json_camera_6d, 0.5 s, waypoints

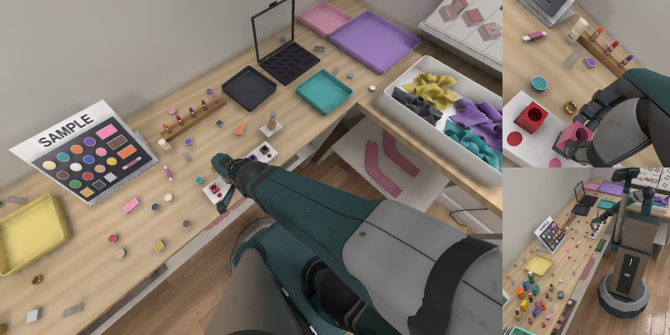R -84 25 571, -5 37 93, -62 -74 26, 20, tips 15 27 124, 21 61 126, 4 62 125. Base. Head 52 69. Camera 606, 0 -36 -93
{"arm": {"position": [-0.084, 0.025, 0.571], "rotation": [-0.783, 0.566, -0.260, -0.621, -0.739, 0.260], "gripper": 0.020, "thumb": [0.015, 0.027, 0.124], "index": [0.021, 0.061, 0.126], "middle": [0.004, 0.062, 0.125]}, "base": [0.000, 0.000, 0.000], "head": [0.900, 1.200]}

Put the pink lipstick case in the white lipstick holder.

{"arm": {"position": [-0.084, 0.028, 0.577], "rotation": [-0.782, 0.565, -0.261, -0.621, -0.740, 0.259], "gripper": 0.005, "thumb": [0.018, 0.045, 0.119], "index": [0.020, 0.047, 0.122], "middle": [0.004, 0.058, 0.123]}, "base": [0.000, 0.000, 0.000], "head": [0.900, 1.200]}
